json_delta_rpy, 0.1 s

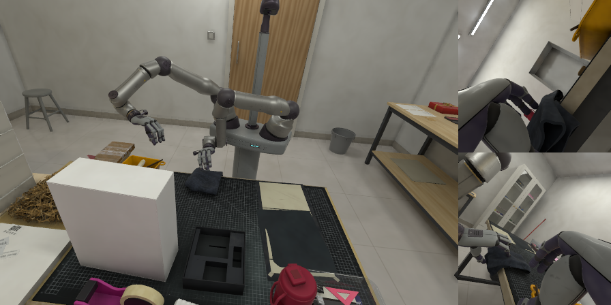R 500 -303 120, 12 55 -83, 18 81 56, 52, tips 17 17 137, 26 86 138, 6 86 138, -15 86 134. L 466 -58 8, 68 52 -52, -59 -2 -81, 80, tips 16 -3 137, 27 -99 138, 5 -100 138, -16 -100 134. Camera 1281 368 654, -81 -31 -50, -40 91 7

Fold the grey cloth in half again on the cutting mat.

{"left": {"position": {"x": 3.4, "y": 1.3, "z": 0.8}, "grip": 0.75}}
